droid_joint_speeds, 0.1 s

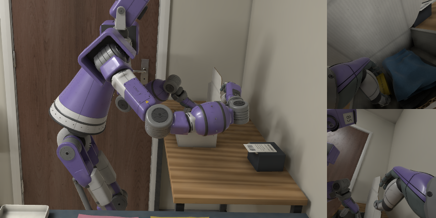R joints 65 40 -34 75 144 -77 -61, 491 -113 254, -23 83 -51, 26 55 79, 42, tips 15 18 124, 21 75 125, 4 75 125, -12 76 121. L joints 22 14 -25 129 -6 -94 32, 404 113 31, 0 1 -100, -100 -9 0, 65, tips 15 -9 124, 21 -88 125, 5 -89 125, -13 -90 122. Torso joints 475. Base. Camera 222 -1705 748, 2 94 -33, 100 0 6

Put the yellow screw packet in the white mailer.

[0.00, 0.00, 0.00, 0.00, 0.00, 0.00, 0.00, 0.56, 0.000, 0.000, 0.000, 0.000, 0.000, 0.000, 0.000, 0.000, 0.000, 0.000, 0.000, 0.000, -0.06, 0.03, 0.01, -0.07, 0.00, 0.13, 0.02, 0.48, 0.000, 0.000, 0.000, 0.000, 0.000, 0.000, 0.000, 0.000, 0.000, 0.000, 0.000, 0.000, 0.000, 0.000, 0.000, 0.00]
